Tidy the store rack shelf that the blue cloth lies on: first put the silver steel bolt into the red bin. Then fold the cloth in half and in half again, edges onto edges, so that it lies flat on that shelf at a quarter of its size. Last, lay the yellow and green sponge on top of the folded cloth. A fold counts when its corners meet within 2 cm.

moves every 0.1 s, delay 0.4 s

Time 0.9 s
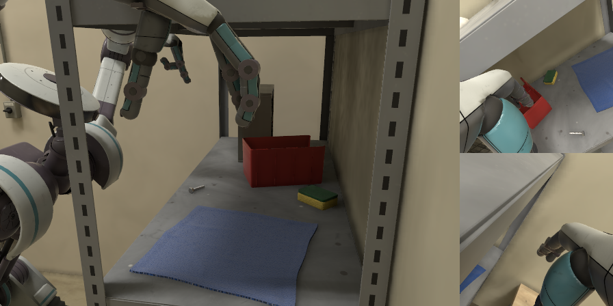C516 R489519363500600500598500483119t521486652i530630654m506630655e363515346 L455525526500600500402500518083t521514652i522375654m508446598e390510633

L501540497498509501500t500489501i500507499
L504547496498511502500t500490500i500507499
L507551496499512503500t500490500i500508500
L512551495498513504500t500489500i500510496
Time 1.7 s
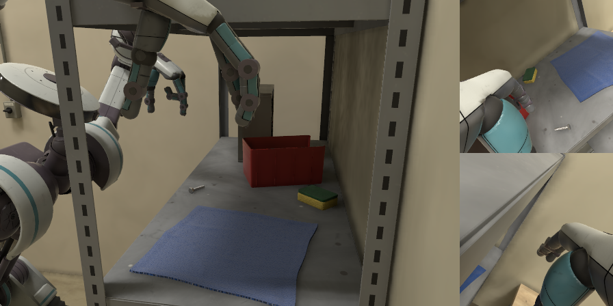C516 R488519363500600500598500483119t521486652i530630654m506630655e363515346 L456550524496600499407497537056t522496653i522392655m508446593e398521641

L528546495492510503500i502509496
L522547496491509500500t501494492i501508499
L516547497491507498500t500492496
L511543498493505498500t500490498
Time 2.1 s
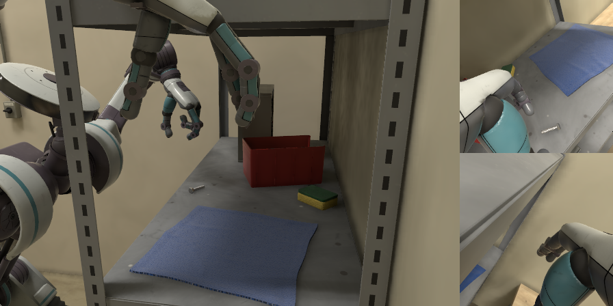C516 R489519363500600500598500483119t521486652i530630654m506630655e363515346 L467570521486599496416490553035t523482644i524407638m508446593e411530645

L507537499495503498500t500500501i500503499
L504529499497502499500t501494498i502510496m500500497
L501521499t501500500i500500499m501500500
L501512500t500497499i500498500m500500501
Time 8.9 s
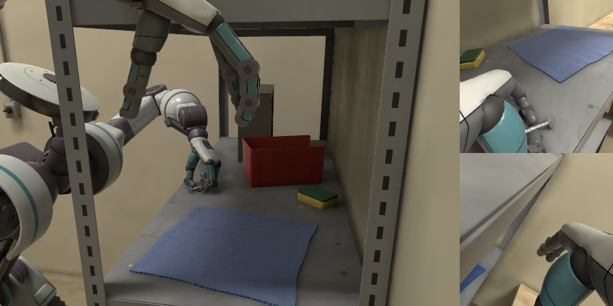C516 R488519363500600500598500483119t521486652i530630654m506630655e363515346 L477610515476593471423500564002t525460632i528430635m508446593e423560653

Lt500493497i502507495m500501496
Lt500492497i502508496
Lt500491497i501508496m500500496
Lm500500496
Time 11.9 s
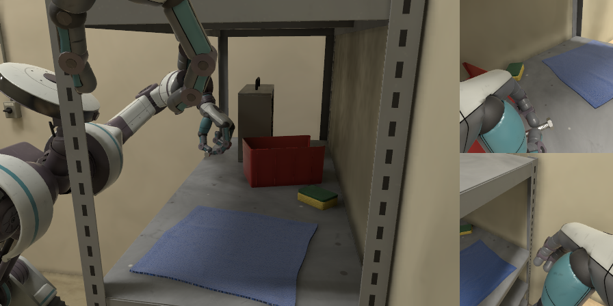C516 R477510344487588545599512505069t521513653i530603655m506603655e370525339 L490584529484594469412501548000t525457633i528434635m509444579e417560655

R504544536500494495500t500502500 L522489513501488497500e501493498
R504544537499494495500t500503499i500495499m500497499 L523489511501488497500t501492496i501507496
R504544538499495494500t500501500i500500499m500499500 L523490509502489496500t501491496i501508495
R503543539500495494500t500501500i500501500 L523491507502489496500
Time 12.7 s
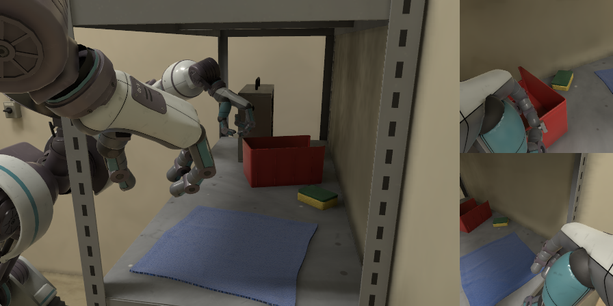C516 R477544365480584550595505530039t522527653i530587654m506588654e364550327 L510574542501595468402507516000t525457633i528434635m509444579e416554654

R491540540508494496500 L523495501503489496500
R490537537509493497500 L522496500503490496500
R493524524506496498500 L514497499502493497500
R498509510503499499500
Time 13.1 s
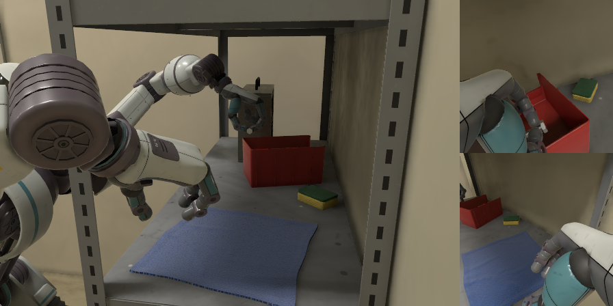C516 R477561382483585550593497537041t521527653i530589655m506589654e361561323 L520570544512595472401512501000t525457633i528434635m509444579e418545650

Lt501493496i501507496
L499500502t501496498i500504498
R500500500 Lt501497498i500503498
hold
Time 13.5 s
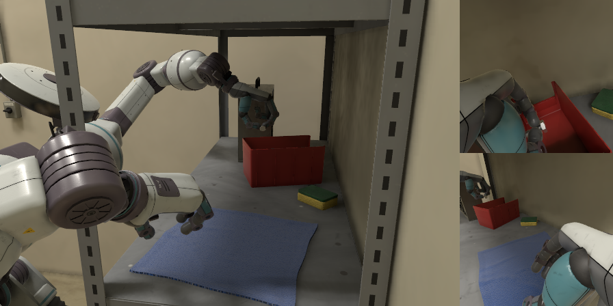C516 R474575396482580557589489544041t521527653i530589655m506589654e359572321 L529568544520595477402517487000t525457633i528434635m509444579e420535644

hold
R500501499
hold
hold
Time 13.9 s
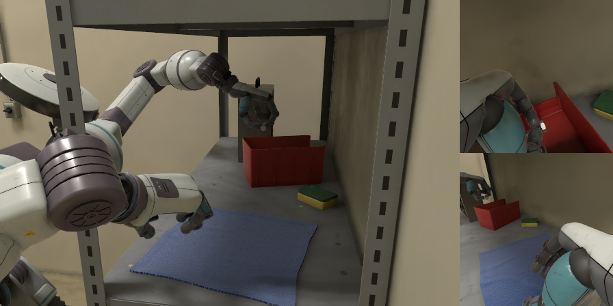C516 R474575397482580558589488544041t521527653i530589655m506589654e359572321 L529568544520595477402518487000t525457633i528434636m509444579e420535644

hold
R492515515506496501500 L510499499501496498500
R484530529512492501500 L520498498502492497500
R480537532515490502500 L524500495503490496500
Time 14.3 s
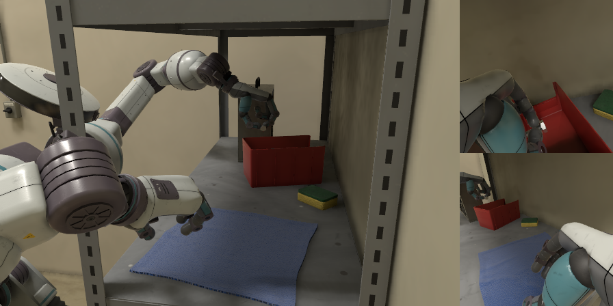C516 R474576396482580558589488544041t521527653i530589655m506589654e359573321 L529568544520595477402518487000t525457633i528434635m509444579e420535644

R481534526515491503500 L522501494504490496500t501495498i501504498
R483532520513493504500 L519504495503491497500t501494498i501505498
R486529515510494503500 L515506497502493497500t500495498i500504498
R491524509507497502500 L510508498502496498500t500496498i500503498
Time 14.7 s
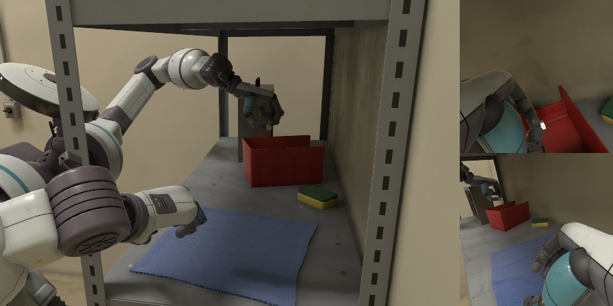C516 R470583405477573564586484549041t521527653i530589655m506589654e358577321 L534568544524595480404521480000t525457633i528434635m509444579e422530641

R496519505 L506508498501498499500
R498511501501499501500 L503506499
hold
hold
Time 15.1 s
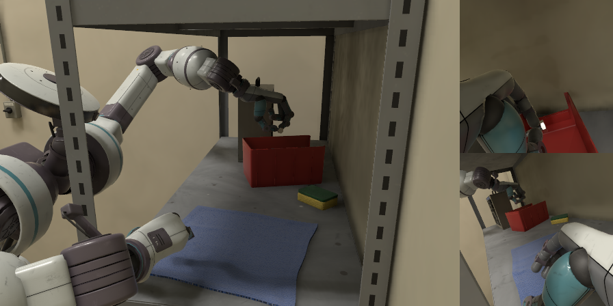C516 R463595413467561573581479554041t521527653i530589655m506589654e356585320 L542570542531594488408526470000t525457633i528434636m509444579e427521633

hold
hold
hold
R500499501
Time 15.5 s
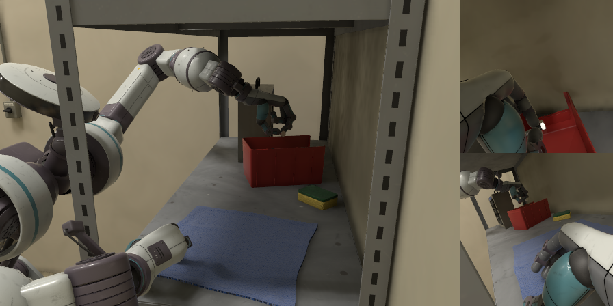C516 R462599413466559574581478555041t521527653i530589655m506589654e355587320 L543572542531594488409526469000t525457633i528434635m509444579e429520631

R500499501
hold
hold
hold
L500511499502499502500
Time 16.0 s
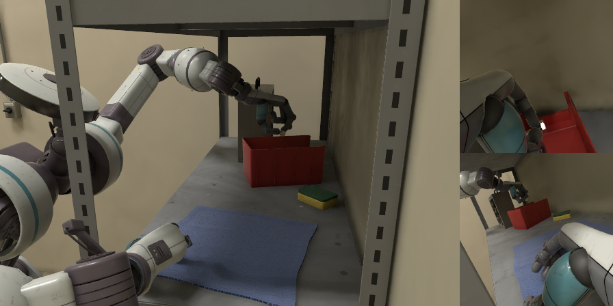C516 R462599413466559573581479555041t521527653i530589655m506589654e355587320 L543572542531594488409526469000t525457633i528434635m509444579e428520631

L501523498504498505500
L503536497506498508500
L503542497508498510500
L503546497508498511500e526494478
L502545497508498511500t501495498i501504498
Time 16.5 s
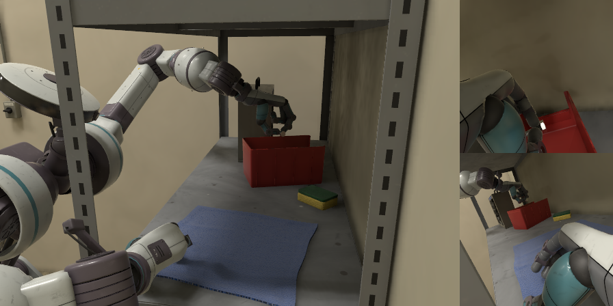C516 R462599413466559573581479555041t521527653i530589655m506589654e355587320 L543573542530595489408526469000t525457633i528434635m509444579e429520630

L502540498507499509500t501496498i501503498
L502531498506499507500i501504498
L501523499504499506500i500503498e517503489
L500516499503500504500i500504498e514507496
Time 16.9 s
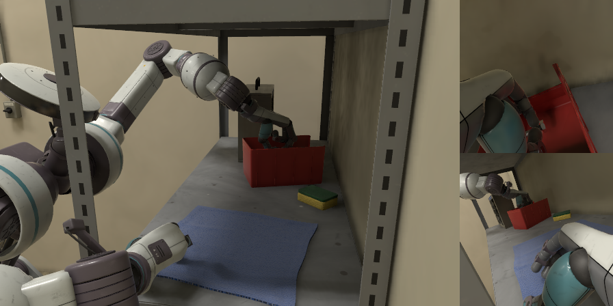C516 R462599413466559573581479555041t521527653i530589655m506589654e355587320 L543590541517598500407516468000t525457633i528434635m509444579e438516622

L500508500i500503498e507506500
R500500501 Le502502500
hold
hold
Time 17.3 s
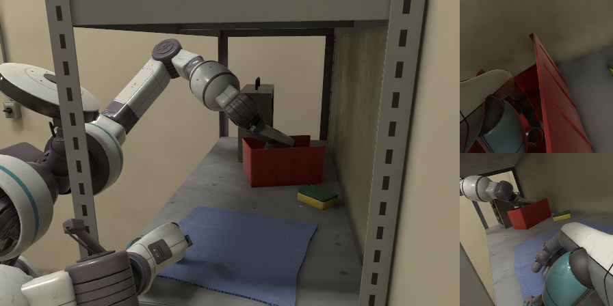C516 R462599413466559573581479555041t521527653i530589655m506589654e355587320 L543604541506599509406508468000t525457633i528434635m509444579e447515615

Lt500497499i500503499
L500499500t500499500i500501500
L500497500t500501500i500499500
L500494500
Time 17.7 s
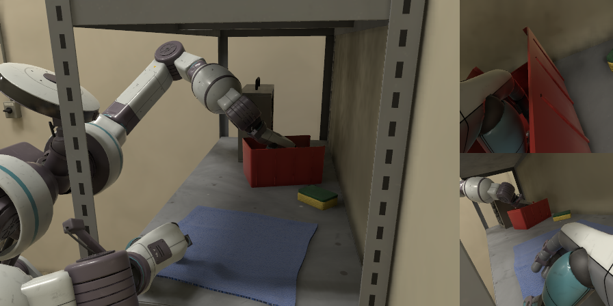C516 R462599413466559573581479555041t521527653i530589655m506589654e355587320 L543606541504599510405508468000t525457632i528433635m509444579e448517615

L499487500499500498500t500501500i500499500
L499478501497500496500t500502500i500498500m500500501
L498468502495501494500t500505500i499492500m500501506
L497462503493501492500t499508501i498489500m500500507
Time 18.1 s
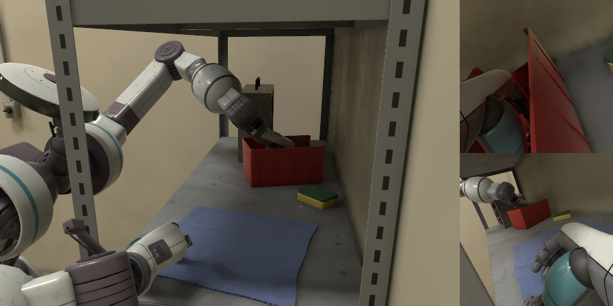C516 R462599413466559573581479555041t521527653i530589655m506589654e355587320 L543606541504599510405507468000t525457633i528433636m509444579e448517615

L497457503493501490500t499509501i498488500m500500507
L497455503493502490500t499506501m500500507
L498456502493502490500t500502500m500501506
L498461502493502491500t500499500m500501505
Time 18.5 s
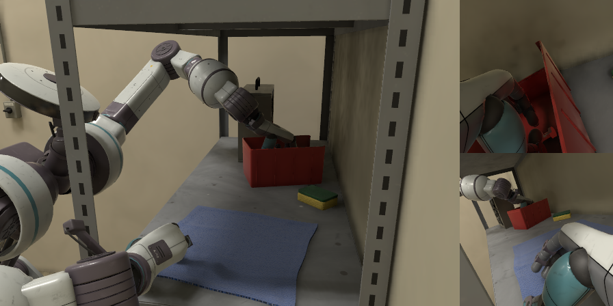C516 R462599413466559573581479555041t521527653i530589655m506589654e355587320 L543597541509599506406511468002t525460633i527430635m509444580e443517618

L499468502494502493500t500498500
L499476502496501495500
L500486501m500500501
hold
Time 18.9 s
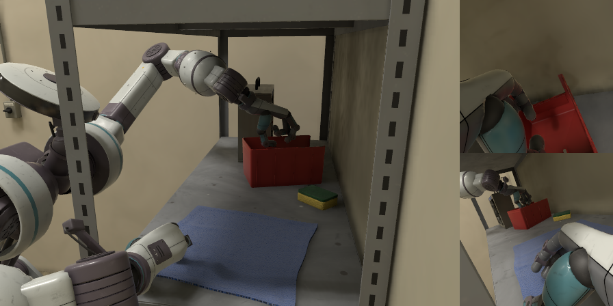C516 R462599413466559573581479555041t521527653i530589655m506589654e355587320 L543579542524597495407521469016t524468634i526418635m509445590e433519627

hold
hold
hold
Lt500503504i499495506m500500505
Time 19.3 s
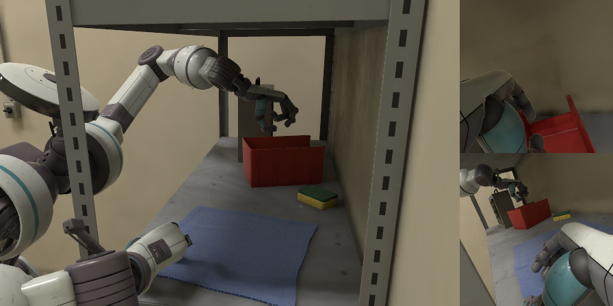C516 R462599414466559573581479555041t521527653i530589655m506589654e355587320 L543568542531594489409526469014t524466634i526418636m509446592e429521631

Lt500516515i499480517m499496525
Lt500530520i500463519m497470551
Lt500537515i503464511m497442553
Lt499532504i506474500m499431534
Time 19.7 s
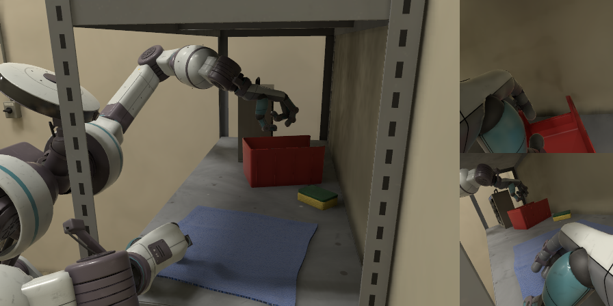C516 R462599414466559573581479555041t521527653i530589655m506589654e355587320 L543568542531594489409526469014t524466634i526418636m509446593e429521631

Lt497518498m500452511
Lt497508498m500476501
hold
L500500500m500497500
